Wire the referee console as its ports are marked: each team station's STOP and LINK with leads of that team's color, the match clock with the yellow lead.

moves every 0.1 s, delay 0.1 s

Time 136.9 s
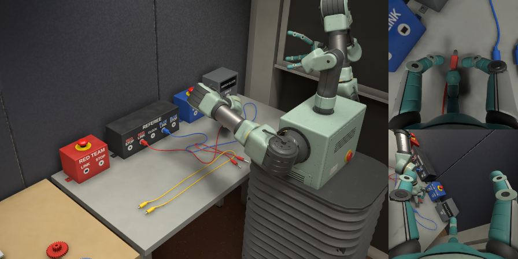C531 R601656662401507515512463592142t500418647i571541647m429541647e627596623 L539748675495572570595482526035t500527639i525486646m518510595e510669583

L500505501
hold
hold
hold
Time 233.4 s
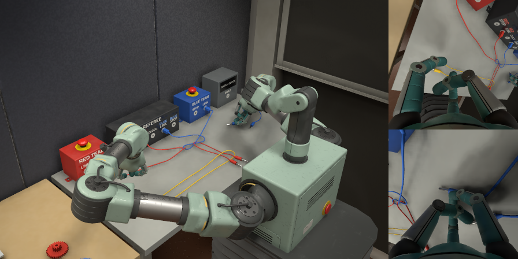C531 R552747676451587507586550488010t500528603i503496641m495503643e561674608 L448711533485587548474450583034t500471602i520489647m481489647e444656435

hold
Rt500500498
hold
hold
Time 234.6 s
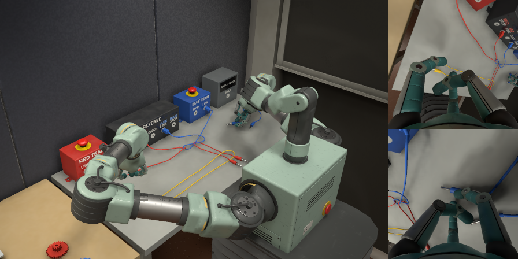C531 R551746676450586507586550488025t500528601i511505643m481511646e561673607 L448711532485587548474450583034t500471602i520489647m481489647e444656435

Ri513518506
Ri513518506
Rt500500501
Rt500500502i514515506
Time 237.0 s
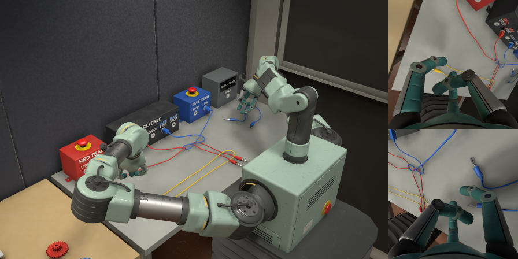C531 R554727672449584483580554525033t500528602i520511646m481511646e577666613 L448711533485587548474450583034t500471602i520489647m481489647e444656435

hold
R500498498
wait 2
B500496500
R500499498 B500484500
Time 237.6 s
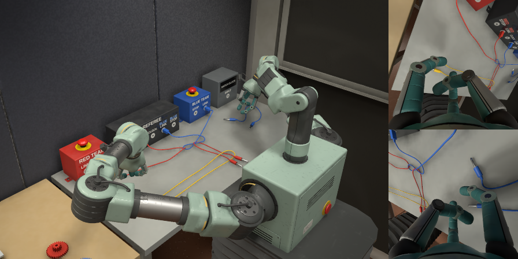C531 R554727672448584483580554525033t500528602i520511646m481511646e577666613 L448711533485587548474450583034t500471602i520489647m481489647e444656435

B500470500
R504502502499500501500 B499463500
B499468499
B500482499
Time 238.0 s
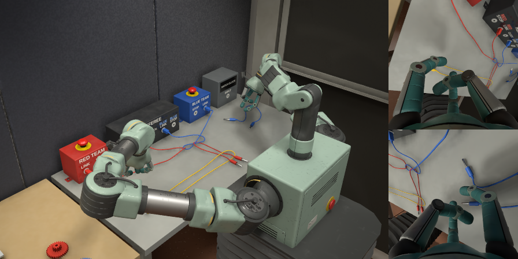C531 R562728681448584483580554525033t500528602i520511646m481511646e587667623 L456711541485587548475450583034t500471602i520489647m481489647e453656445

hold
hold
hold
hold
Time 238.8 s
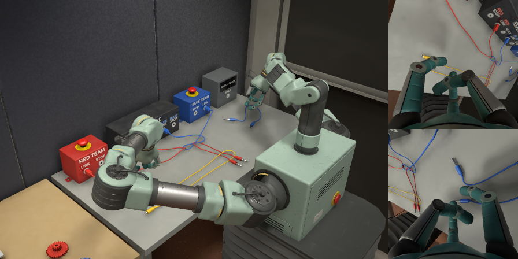C531 R565728683448584482580555524033t500528602i520511646m481511646e587666624 L458710544485587548475450583034t500471602i520489647m481489647e454656446

hold
hold
R501498498
hold
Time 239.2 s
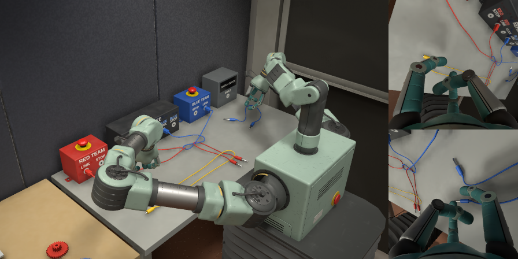C531 R564727682448584483580555525033t500528602i520511646m481511646e587666623 L458711543485587548475450583034t500471602i520489647m481489647e454656445

hold
hold
hold
hold
hold
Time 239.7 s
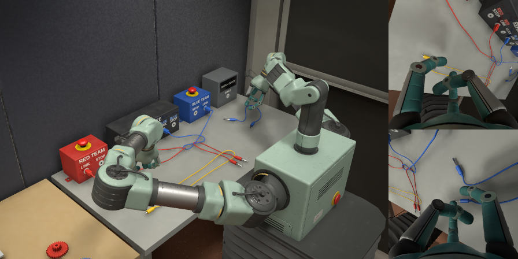C531 R564727682448584483580555525033t500528602i520511646m481511646e587666623 L458711543485587548475450583034t500471602i520489647m481489647e454656445

hold
R493502501501511499500
R486506503501522498500
R480516504501532496500
R479523504502534496500
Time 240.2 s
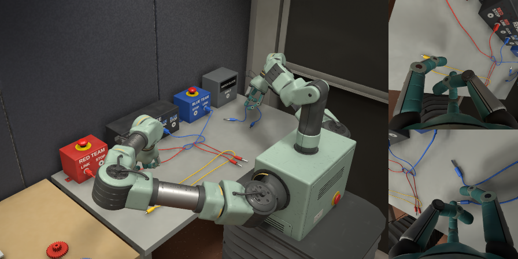C531 R562729683447584489583554515033t500528602i520511646m481511646e580664621 L458711543485587548475450583034t500471602i520489647m481489647e454656446

R485521503502527497500
R492513502
hold
hold
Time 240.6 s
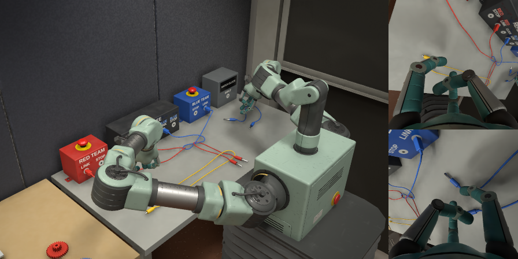C531 R557735685449586504586551493033t500528602i520511646m481511646e570666616 L457711543485587548475450583034t500471602i520489647m481489647e454656446

hold
hold
hold
hold
hold
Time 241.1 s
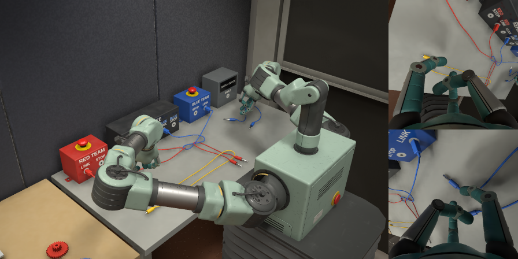C531 R557735685449586505586551492033t500528602i520511646m481511646e570666616 L458711543485587548475450583034t500471602i520489647m481489647e454656445

hold
hold
R497503499
R493508500499500500500
R486516501
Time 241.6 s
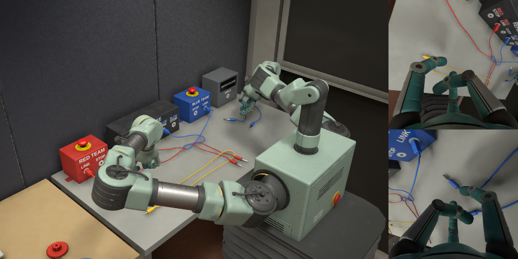C531 R557735685449586505586551492033t500528602i520511646m481511646e570667616 L458711543485587548475450583034t500471602i520489647m481489647e454656445

R482521501
R483522501
R486520500
R491516500
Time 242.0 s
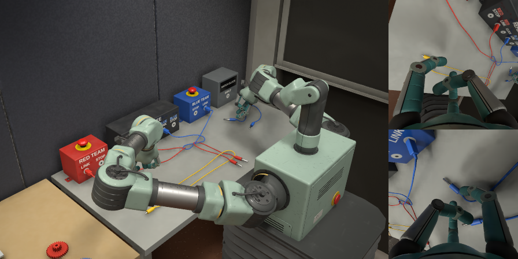C531 R552742686449586504586551492033t500528602i520511646m481511646e569673616 L458711543485587548475450583034t500471602i520489647m481489647e454656445

R493513499
R496510499
R497508499
hold
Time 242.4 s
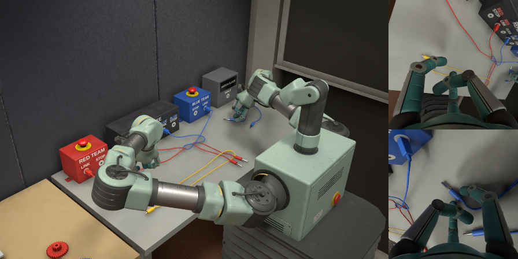C531 R549746686449586504586551492033t500528602i520511646m481511646e569676617 L458711543485587548475450583034t500471602i520489647m481489647e454656445

hold
hold
Ri499501501m499501500
hold
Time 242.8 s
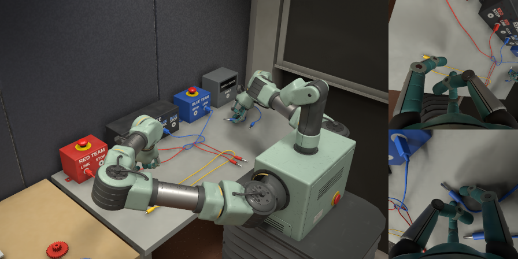C531 R549747686449586504586551492033t500528602i520511646m481511646e569676617 L458711543485587548475450583034t500471602i520489647m481489647e454656445

Ri499502502m499502501
Ri500503501m499502501
Ri500504501
Ri501505500m499502501
Ri502505500
Ri502505500m499501501
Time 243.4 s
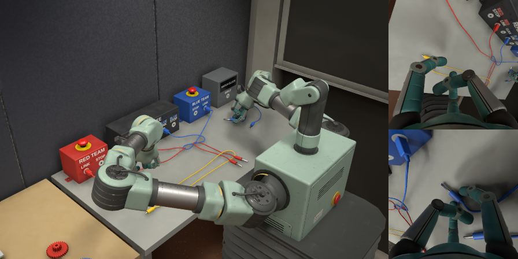C531 R549747686449586505586551492033t500528602i519512647m480512647e569676617 L458711543485587548475450583034t500471602i520489647m481489647e454656446

Ri495499501m506497501
Ri492496501m507495501
hold
Ri497498501m502498501
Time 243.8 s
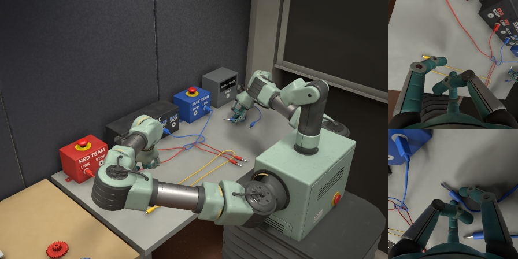C531 R549747686449586505586551492026t500528602i515510647m485509648e569676617 L458711543485587548475450583034t500471602i520489647m481489647e454656446

Ri503502502m499501502
Ri505504503m498503503
Ri506504503m497503503
Ri507503502m495503502
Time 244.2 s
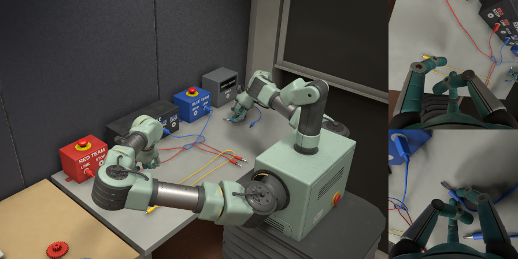C531 R549747686449586505586551492024t500528602i514509648m486508649e569676617 L458711543485587548475450583034t500471602i520489647m481489647e454656446

Ri507503502m493503502
Ri507503502m492504502
Ri506503502
hold
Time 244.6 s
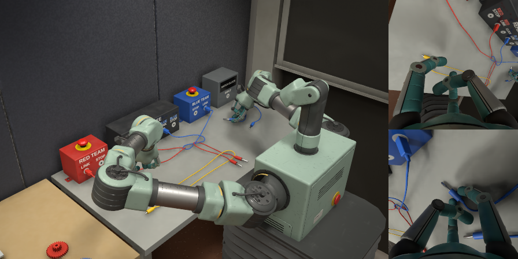C531 R549747686449586505586551492028t500528602i518509649m483508650e569676617 L458711543485587548475450583034t500471602i520489647m481489647e454656446

hold
hold
hold
Ri494498497m505499496
Ri482492491m517492491
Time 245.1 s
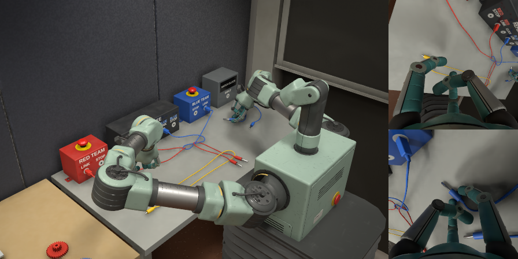C531 R549747686449586505586551492028t500528602i518509649m483508649e569676617 L458711543485587548475450583034t500471602i520489647m481489647e454656446

Rm517492492
Ri487494494m513494495
Ri489498495m511499496
Ri489499496m511501496
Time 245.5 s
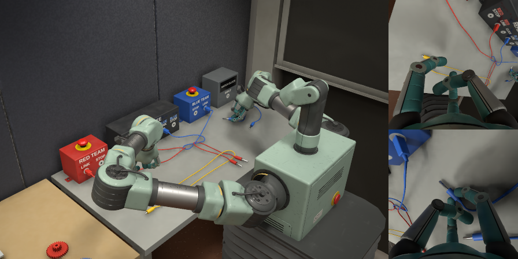C531 R549748686449586504586551492019t500528602i512503646m488502647e569676617 L458711543485587548475450583034t500471602i520489647m481489647e454656445

hold
hold
hold
Ri482494490m516495491
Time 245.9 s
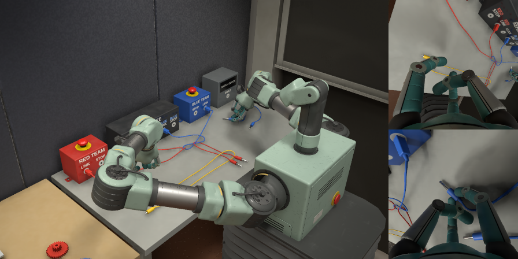C531 R549747686449586504586551492020t500528602i513504647m489503647e569676617 L458711543485587548475450583034t500471602i520489647m481489647e454656445

Rm517494490
Rt500500498
Ri484497492m517497492
Ri484498492m517499492
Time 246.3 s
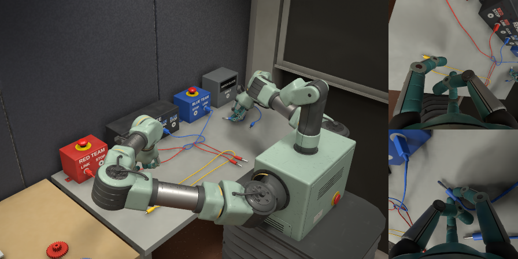C531 R549747686449586504586551492018t500528600i512501646m488501646e569676617 L458711543485587548475450583034t500471602i520489647m481489647e454656445

hold
hold
hold
hold
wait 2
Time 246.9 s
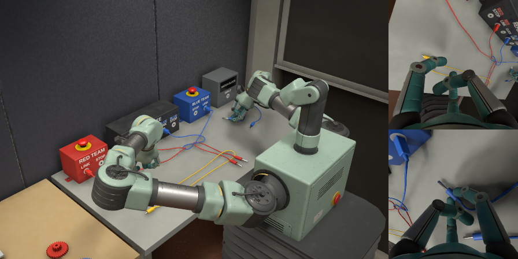C531 R549747686449586504586551492018t500528600i512501646m488501646e569676617 L458711543485587548475450583034t500471602i520489647m481489647e454656445

hold
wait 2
R501492499
R500485499
R497471497500502500500
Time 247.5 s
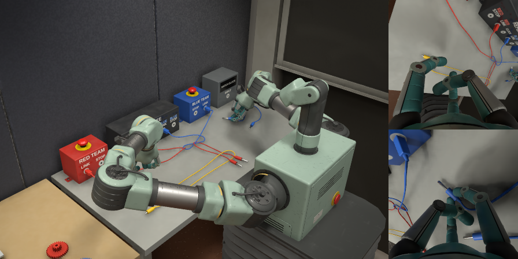C531 R549747686449586504586551492018t500528600i512501646m488501646e569675616 L458711543485587548475450583034t500471602i520489647m481489647e454656445

R493459494500504500500
R484447488500509500500
R476442483500515500500
R464449475501523500500
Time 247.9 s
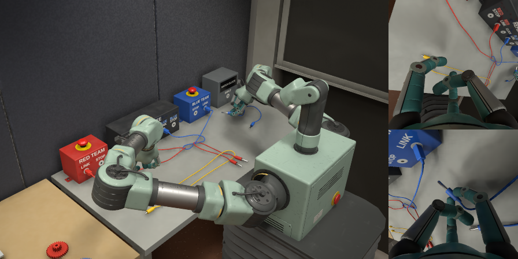C531 R546735685449586507585551487018t500528600i512501646m488501646e563666611 L458711543485587548475450583034t500471602i520489647m481489647e454656445

R455461470501530500500
R447480464501535500500
R443495463501537501500
R448511470501532501500
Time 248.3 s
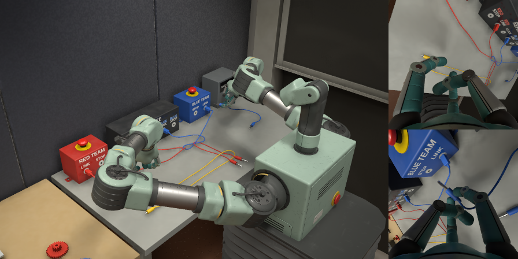C531 R533724676454586523577551463018t500528600i512501646m488501646e544662592 L458711543485587548475450583034t500471602i520489647m481489647e454656445

R458522482501524501500
R470530495
R480534504500507500500
R486531508
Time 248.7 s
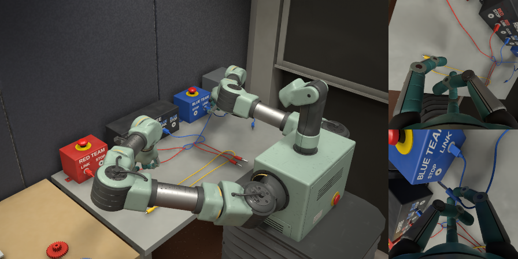C531 R519731671461585534565552445018t500528600i512501646m488501646e535671582 L457711543485587548474450583034t500471602i520489647m481489647e454656446

R491525507e503520509
R495515505e503512506
R498507502e503505506
hold
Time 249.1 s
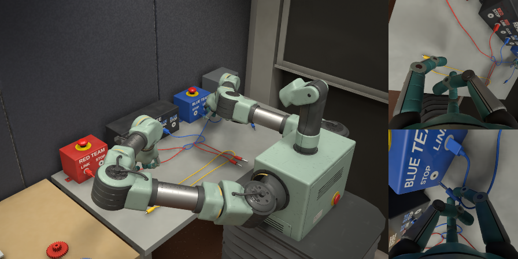C531 R516739673462586534565552444018t500528600i512501646m488501646e536676584 L458711543485587548475450583034t500471602i520489647m481489647e454656445

hold
hold
hold
hold
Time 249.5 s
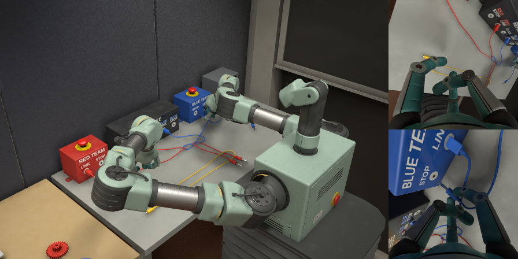C531 R516739674461586534565552444018t500528600i512501646m488501646e536676584 L458711543485587548475450583034t500471602i520489647m481489647e454656445

hold
R502499500
R503499501
hold
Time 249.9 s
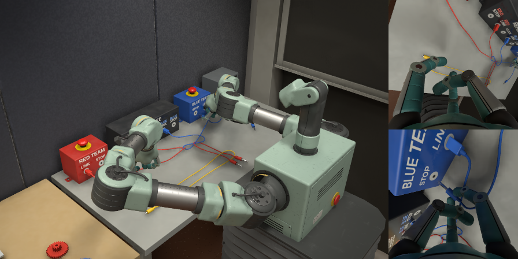C531 R516739674461586534565552444018t500528600i512501646m488501646e536676584 L458711543485587548475450583034t500471602i520489647m481489647e454656445

hold
hold
hold
hold
hold
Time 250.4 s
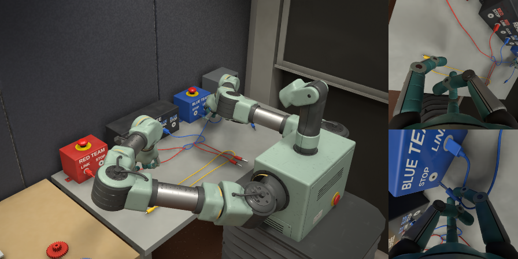C531 R516739674461586534565552444018t500528600i512501646m488501646e536676584 L458711543485587548475450583034t500471602i520489647m481489647e454656445

hold
hold
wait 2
R500499501
R498499503
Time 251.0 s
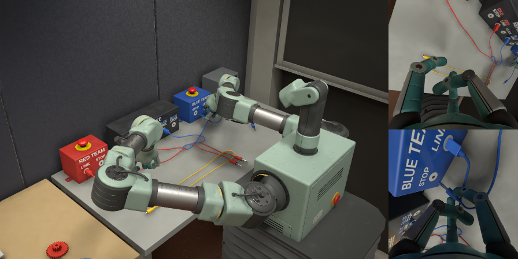C531 R516739674461586534565552444018t500528600i512501646m488501646e536676584 L458711543485587548475450583034t500471602i520489647m481489647e454656445

R495499506499501500500
R493499507
R492499507
R494499506
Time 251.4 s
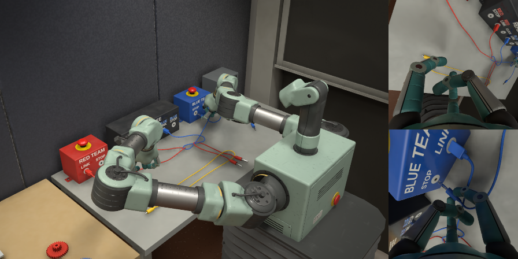C531 R514739676462586534565551443018t500528600i512501646m488501646e537677586 L458711543485587548475450583034t500471602i520489647m481489647e454656445

R495498506500500501500
R495498505
R495498506
R494499505
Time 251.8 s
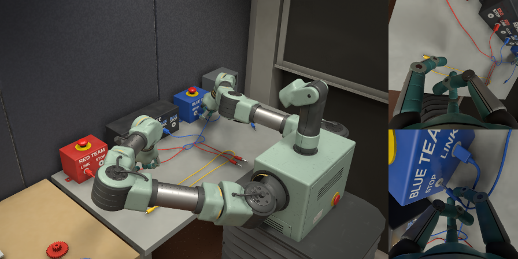C531 R512739678461586534564551443018t500528600i512501646m488501646e538677588 L458711543485587548475450583034t500471602i520489647m481489647e454656445

R495499506
R495499506
R495499506
R496499505
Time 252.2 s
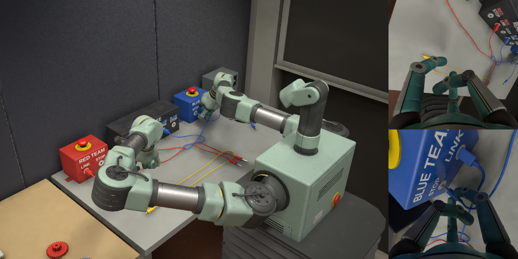C531 R511739679461586534564551443019t500528600i512504646m489504647e539678590 L458711543485587548475450583034t500471602i520489647m481489647e454656445

R496499504
hold
hold
hold
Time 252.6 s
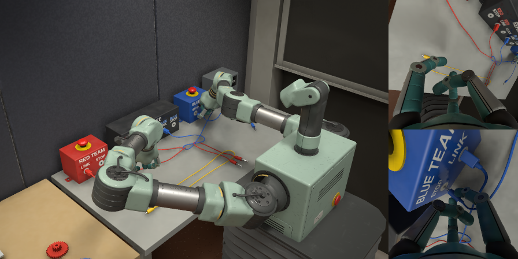C531 R510739680461586534564551443019t500528600i512504646m488505647e540679591 L458711543485587548475450583034t500471602i520489647m481489647e454656446

hold
hold
hold
hold
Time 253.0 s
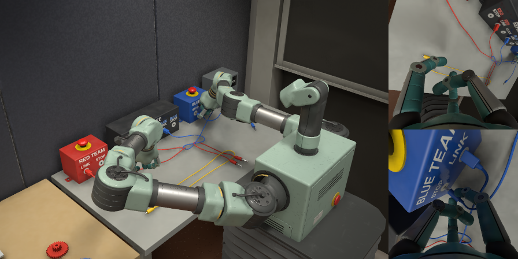C531 R510739680461586534564551443019t500528600i512504646m488505647e540679591 L458711543485587548475450583034t500471602i520489647m481489647e454656446

hold
hold
Ri499501498m502500498
Ri508504499m492504499
hold
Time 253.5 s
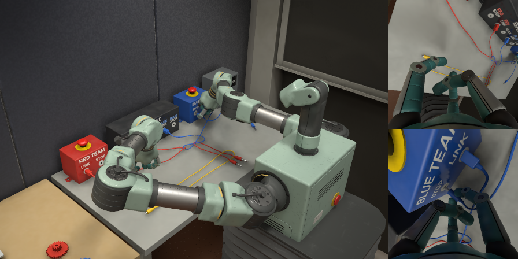C531 R509739680461586534564551443021t500528600i513505646m488505646e540679591 L458711543485587548475450583034t500471602i520489647m481489647e454656446

Rt500500501i508504499m492504499
Ri508505501m493505501
Rt500500502i503504501m498503501
Ri500502502
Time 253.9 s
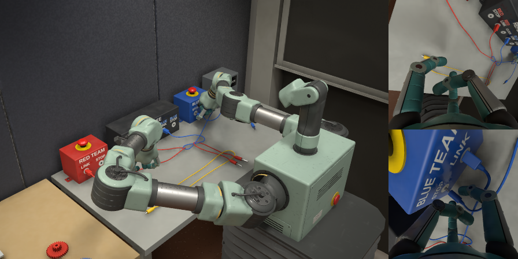C531 R509739680461586534564551443034t500528601i522510645m479510646e540679591 L457711543485587548475450583034t500471602i520489647m481489647e454656445

Ri497501501
Rm501500500
hold
hold
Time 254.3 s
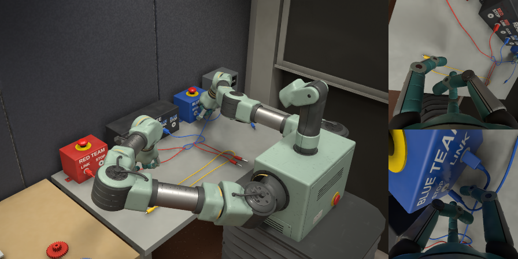C531 R509739680461586534564552443034t500528602i520511646m480511646e540679591 L457711543485587548475450583034t500471602i520489647m481489647e454656445

R505499497500501500500
R507499495
R509498493499501499500
R510498492499502499500
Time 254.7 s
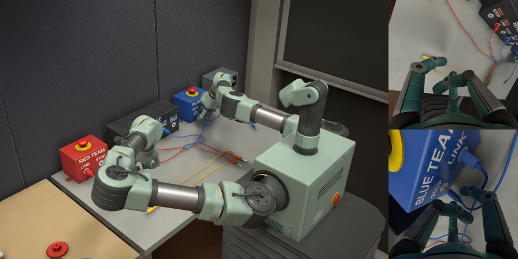C531 R510739679462586534564551443033t500528602i520511646m480511646e539678589 L458711543485587548475450583034t500471602i520489647m481489647e454656445

R510498492
R510499492499502499500
R508499494
hold
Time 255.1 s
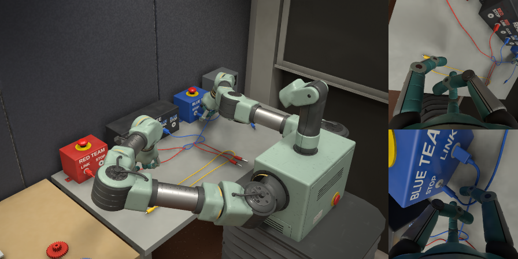C531 R513739677463587534563550441033t500528602i520511646m480511646e538677587 L458711543485587548475450583034t500471602i520489647m481489647e454656445

hold
hold
hold
Ri492496501m509495500
Rm508496501
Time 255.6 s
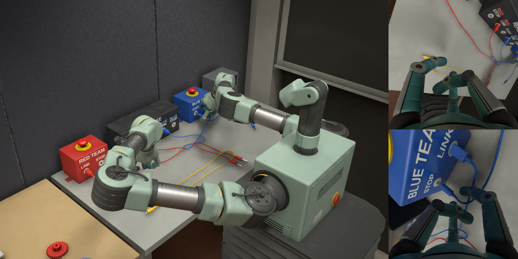C531 R513739677464587534563550441032t500528602i519511647m481511647e538677587 L458711543485587548475450583034t500471602i520489647m481489647e454656445

Ri492495501m508496501
Ri492495499m508495499
Rm506496499
hold
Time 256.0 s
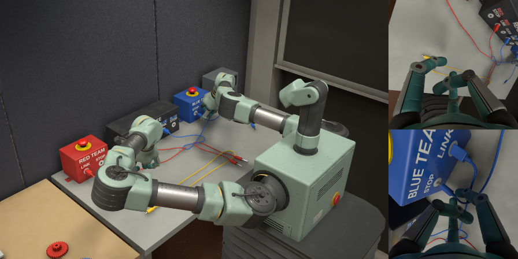C531 R513739677464587534563550441018t500528602i510505647m490506647e538677587 L458711543485587548475450583034t500471602i520489647m481489647e454656445

Ri495497499
Ri493497498m504498499
Rt500500499i490496497m507497498
Rt500500498i489495495m510496496
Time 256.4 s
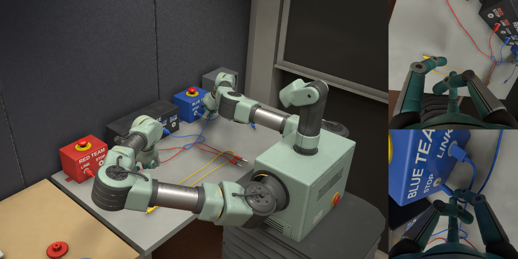C531 R514739677464587534563550441017t500528602i508505648m490505648e538677587 L458711543485587548475450583034t500471602i520489647m481489647e454656445

Ri488495494m513494494
Ri488495493m515494493
Rt500500501i489497493m517494491
Ri489499494m517494490
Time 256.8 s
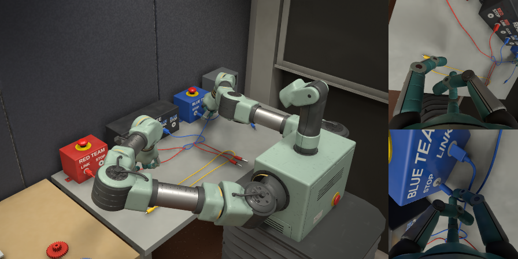C531 R514739677464587534563550441015t500528601i509503647m492504648e538677587 L458711543485587548475450583034t500471602i520489647m481489647e454656445

Rt500500502i489501494m517495490
R500498501
R499498502
R497498504
R496498506
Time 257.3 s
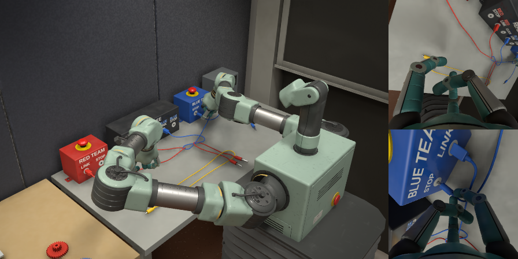C531 R513739677464587534563550441016t500528603i510504647m493505647e538677587 L458711543485587548475450583034t500471602i520489647m481489647e454656445

R495498507
R494498508
R493498508t500500499i496495499m500495499
R492499509i494490497m500490497
